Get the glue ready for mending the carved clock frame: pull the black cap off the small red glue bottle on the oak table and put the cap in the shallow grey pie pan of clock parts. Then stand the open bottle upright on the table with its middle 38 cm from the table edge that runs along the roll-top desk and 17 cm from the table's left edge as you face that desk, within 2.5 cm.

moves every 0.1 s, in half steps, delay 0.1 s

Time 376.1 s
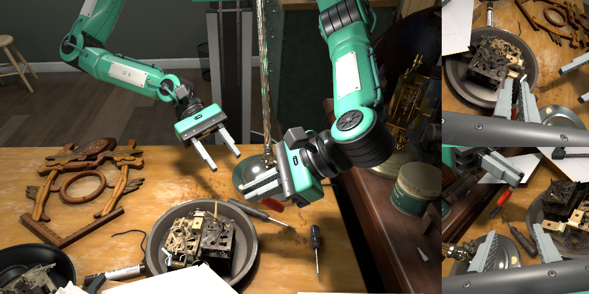C538 R500607376555537425417520448050e396581474 L507603352421560511501483599010e569557438

R509490496489498481500 L480466552490532521500
R511490495491498480500 L476462553491532523500
R509490492492500481500 L474460554491532523500
R508492490493500483500 L471456554490530521500
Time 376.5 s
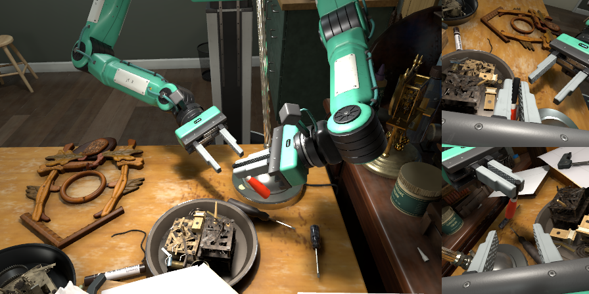C538 R502606374560524424420528446050e400587479 L503596363416548526525492596010e569560440

R505492494495500489500 L474458547492526517500
L478466539495522513500e493496497
L487480523497512509500e494492495
hold
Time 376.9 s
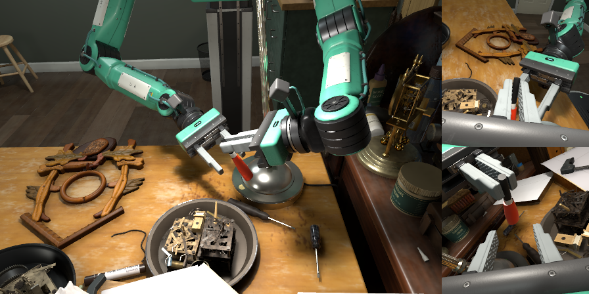C538 R502605373561520423422530445050e402589480 L498589370416541536540500592010e569562440

L501496504
hold
hold
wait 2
L500498500
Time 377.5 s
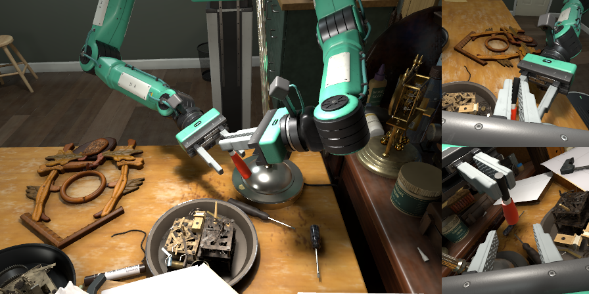C538 R502605373561520423422530445050e402589481 L498589370416540536540500592010e569562441

R502496503 L500500500
hold
hold
hold
R506494491500500500496 L501498502
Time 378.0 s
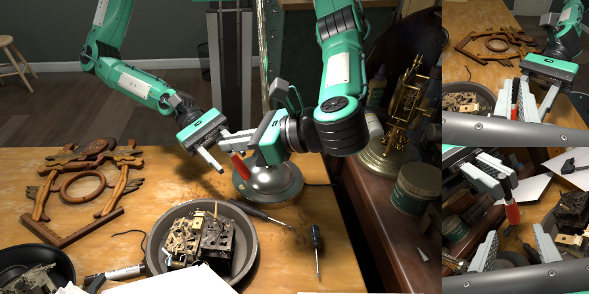C538 R502605373561520423422530445050e402589481 L498589370416540536540500592010e568561440

R512488479499500498490
R518482470
R519482468499500498497
R517482471501500497500
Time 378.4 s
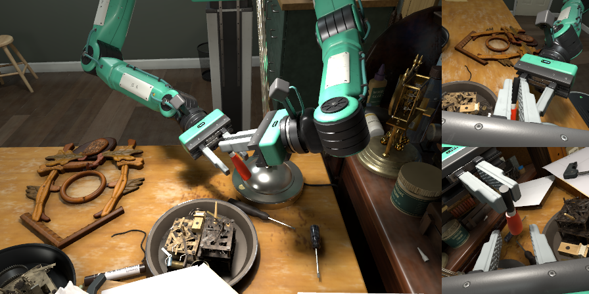C538 R505603368561519423422531445037e405588477 L498589369416540536540500592010e568561440

R512486482
R506492491
hold
hold
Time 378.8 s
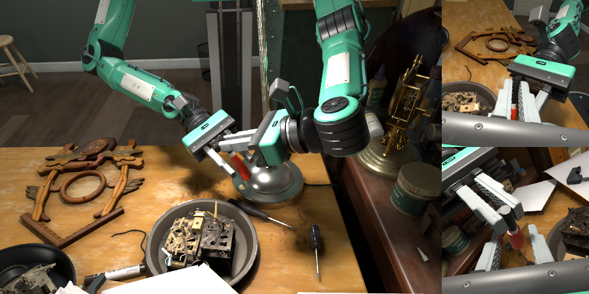C538 R507601364562518423423532445037e407586472 L498589370416540536540500592010e568561440

R499498503500500500477
hold
hold
hold
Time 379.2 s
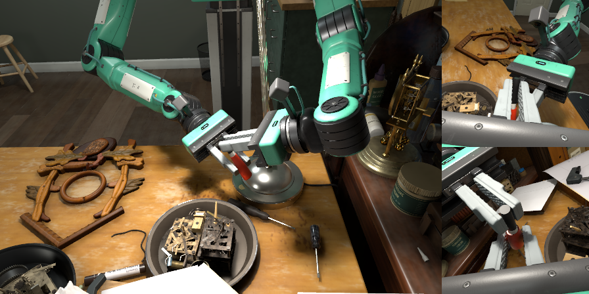C538 R507601364562519423422532445021e407586472 L498589370416541536539500592010e568561440

L501498504500500500515
L501498504500500500510
R501498502499498498490
hold
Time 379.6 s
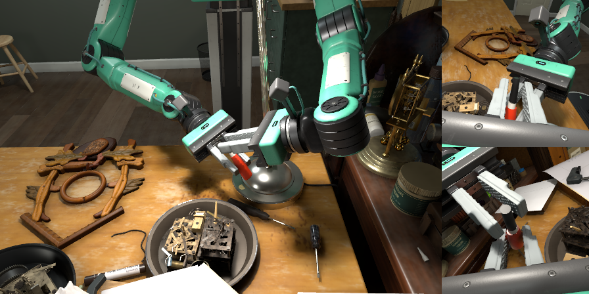C538 R507601364562518424423532445020e407586472 L498589370416541536539500592020e568561440

R499498503499500503500 L499496503499500498500
R495500503503500512500 L499498503494500487500
R492502506509500523500 L499498503489500476500
R487502506512500528500e463436446 L499498503488500472500
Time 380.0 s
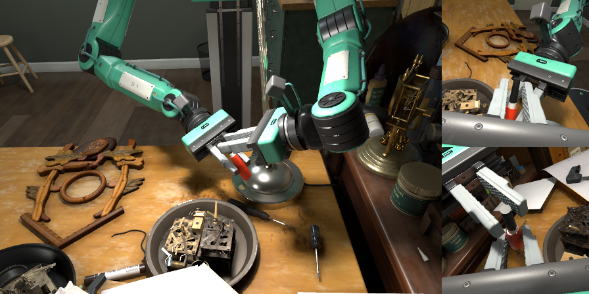C538 R506601365560525424421527446020e404582469 L498590370420549534539500592020e570561440

R486504507513500530500e468434447 L499496503487502470500
R486506507513500530500e475436449 L503498501487500470500
R488506508512500528500e484440453 L503496501487500470500
R488504508512500528500e491444455 L504496502487500470500
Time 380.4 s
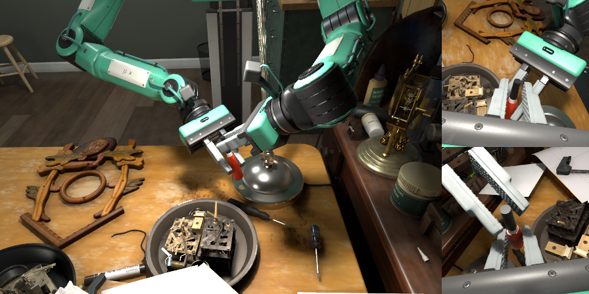C538 R504603366553543427416515448020e399570459 L498590369433568529540500592020e572559439

R486504507513500530500 L501494502487500470500
R484504509513500530500 L502498503487500470500
R487502509512500528500 L504496502488500472500
R492502506507500517500 L504496502493500483500
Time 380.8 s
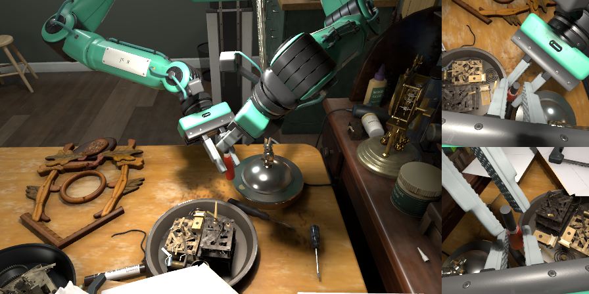C538 R500604367542560432414502449020e398560452 L498589369449583522540500592020e573556438

hold
hold
R501496502 L499498503500500500480
hold
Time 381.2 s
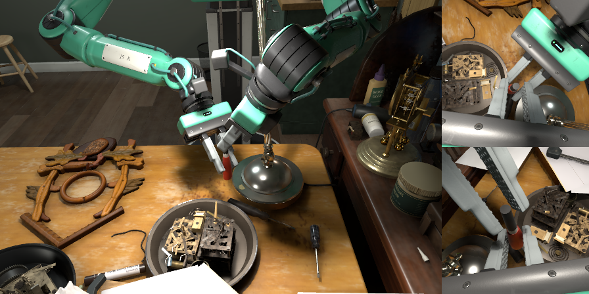C538 R500604367541561432414500449020e398559452 L499589369451585521540500592013e573555437

hold
hold
L501498502
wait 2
L499488503
L499476503
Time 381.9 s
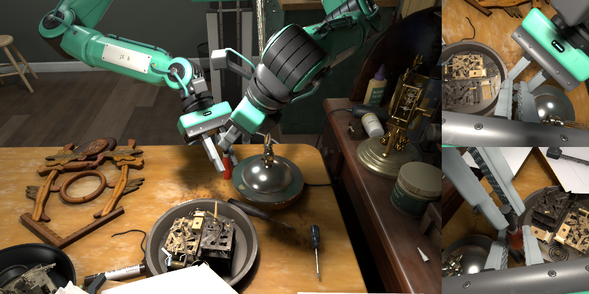C538 R500604367541561432414500449020e398559452 L499589369451585521540500592009e573555437

L499462503
R499498503 L503464498500498500500
R489502505500504500500 L507480475500486500500
R474506511500510500500 L515506451499470503500
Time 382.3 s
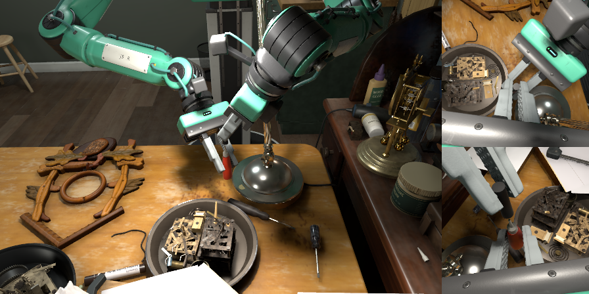C538 R499604368540561432414500449020e398560452 L499583367451585519536500593009e573553436

R459512521500512500500 L526538439499462503500
R447516532498512501500 L535562437498460501500
R434522538498512501500e453512542 L537578448498460501500
R427528545500512500500e447510546 L534586457498460501500
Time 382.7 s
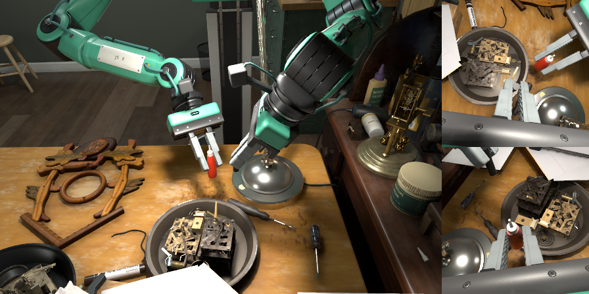C538 R490607372534561429410500456020e393563457 L504592355446584507513500599009e573553436

R424534548500512500500 L524588471498458501500
R425538549500512500500 L513584484499458503500
R436536541500510500500 L498576494498460504500
R446536535500510500500 L490570500497462502500e501538526
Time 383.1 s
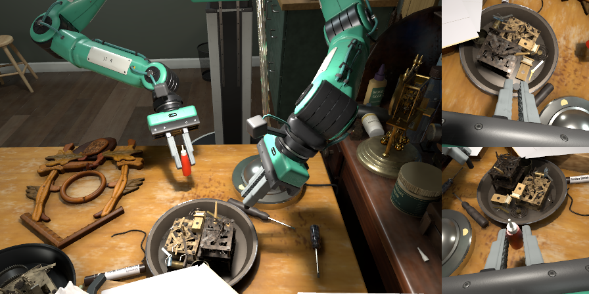C538 R474615382528561426407500464020e381565468 L508610349445583491483500599009e574561440

R464530522500510500500 L487556502498468501500e496528519
R479526512500508500500 L491538501498476501500
R492516506 L494522502501486502500
R499506503500502500500
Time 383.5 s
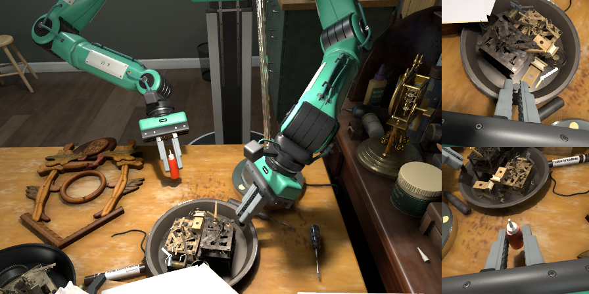C538 R467621386524561425405500470020e377569476 L506621349447582479462500593009e574569446

R501498502
L502498503
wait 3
R503496501 L504498502
hold
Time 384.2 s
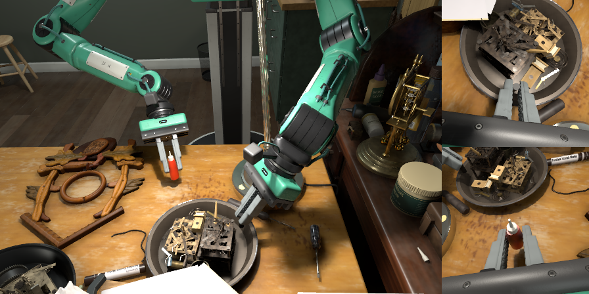C538 R467621386523561425405500470020e378569476 L506621349447582479462500593009e574569446

hold
hold
R499504503 L498508501
R499512503 L498518501
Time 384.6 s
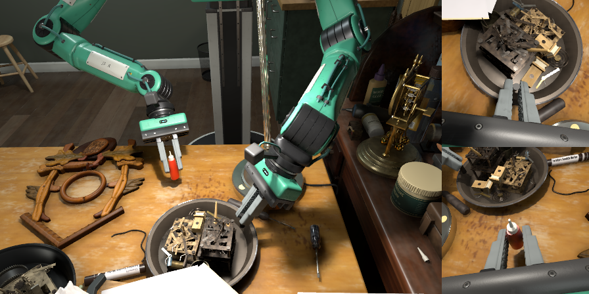C538 R467622386523561425405500470020e378569476 L506622349447582479462500593009e574569446

R499518503 L496528501
R499518503 L498532501
R499516503 L498528501
R500510500501502502500e505500494 L499518503497500499515
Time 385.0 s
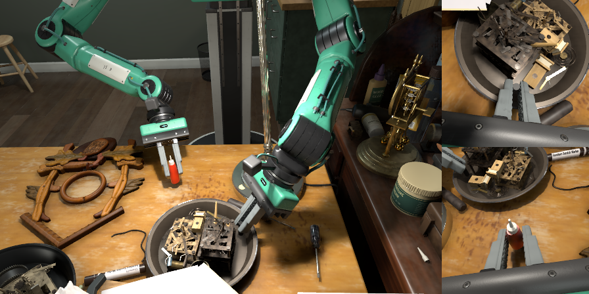C538 R467625386524561425405500470020e378570477 L505628349447582479462500593009e571569446

R500504500e504498492 L499506503499498498508
Re504498495 L501500502
L501496502500500500500
L502494503
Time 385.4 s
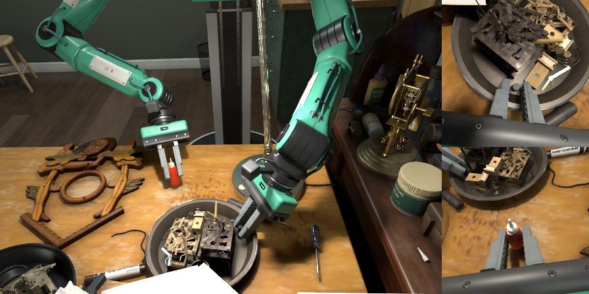C538 R467626385522562425404500471020e379571477 L505630349448583478462500592017e570569446

R502504503 L506482505
R502508503 L515464507500500500503
R501508502 L521446510
R501506502 L522434511498500501513
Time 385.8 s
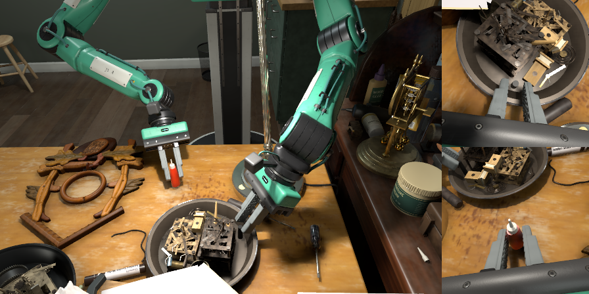C538 R467628386522562425404500471020e380571477 L507623350448583478462500592020e574570447

R501504502 L521430510
R501502502498500501524 L518438509
L512460506
R499500503
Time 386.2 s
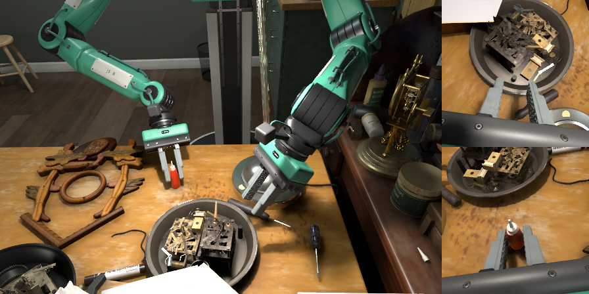C538 R467629386522562424404499471033e380572477 L511612351448582477462501592033e581569447

hold
R499498503500500500505
R497488514
R493476529500500500509
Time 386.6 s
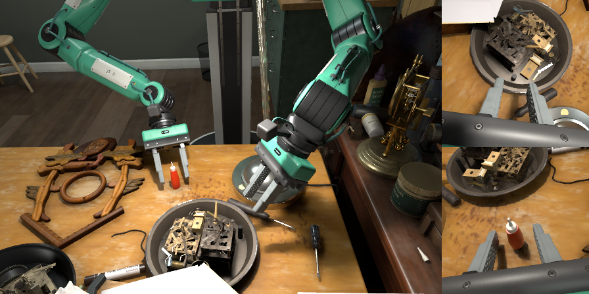C538 R467628387522562425404499471049e379572478 L511612351448582478462501592033e581569447

R488464542
R486456551499500498508e465478519
R485456552e463476520
R487460548500500500500
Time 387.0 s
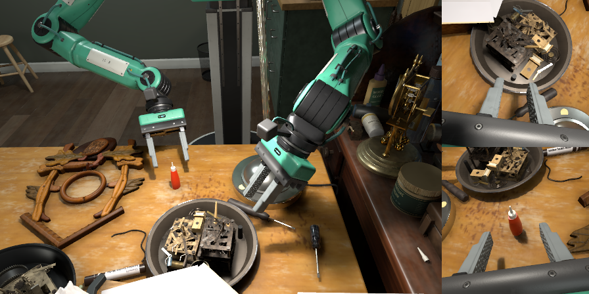C538 R464620396523561424404500471066e372568483 L511612351448582478462501592033e581569447

R493478532
R498490511
hold
hold
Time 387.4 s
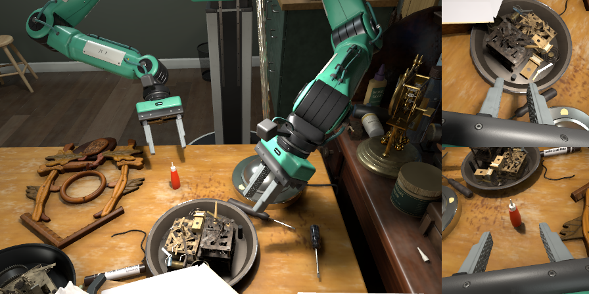C538 R463617400522562425404499471066e370567484 L511612351448582478462501592033e581569447

hold
hold
L501496502
hold
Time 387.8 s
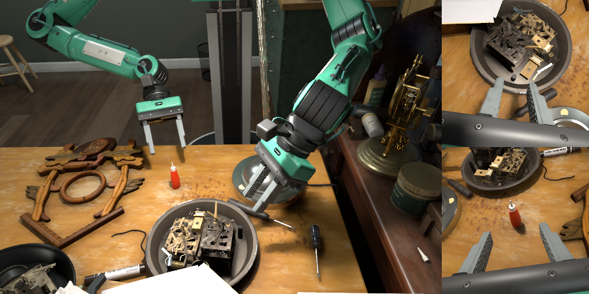C538 R463617400522562424404499471066e370567484 L511612351448582478462501592033e581569447

hold
hold
hold
hold
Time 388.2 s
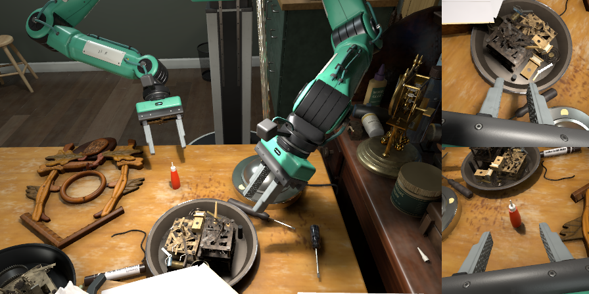C538 R463618400522562425404499471066e370567484 L511611351448582478462501592033e581569447

done
